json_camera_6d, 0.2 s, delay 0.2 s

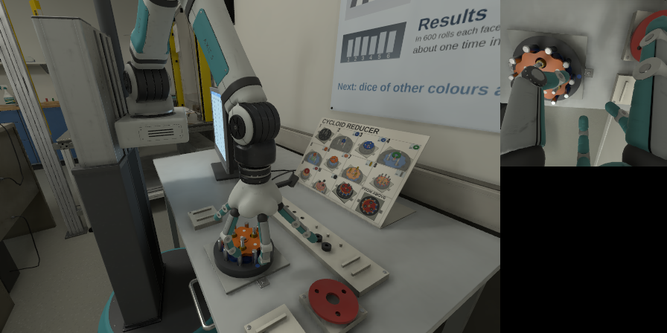R 13 160 479, 2 93 37, -37 35 -86, 77, tips 0 -48 147, 111 -36 130, 27 37 146, -27 37 146, -112 -36 130. Base. Camera 436, -3 -93 -37
{"arm": {"position": [0.013, 0.160, 0.479], "rotation": [0.929, 0.116, -0.351, -0.369, 0.349, -0.861], "gripper": 0.077, "thumb": [0.000, -0.048, 0.147], "index": [0.111, -0.036, 0.130], "middle": [0.027, 0.037, 0.146], "ring": [-0.027, 0.037, 0.146], "little": [-0.112, -0.036, 0.130]}, "base": [0.000, 0.000, 0.000]}

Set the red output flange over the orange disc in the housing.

{"arm": {"position": [0.048, 0.165, 0.463], "rotation": [0.970, 0.062, -0.236, -0.242, 0.359, -0.902], "gripper": 0.106, "thumb": [0.000, -0.061, 0.147], "index": [0.113, -0.037, 0.129], "middle": [0.036, 0.049, 0.146], "ring": [-0.036, 0.049, 0.146], "little": [-0.112, -0.037, 0.130]}, "base": [0.000, 0.000, 0.000]}
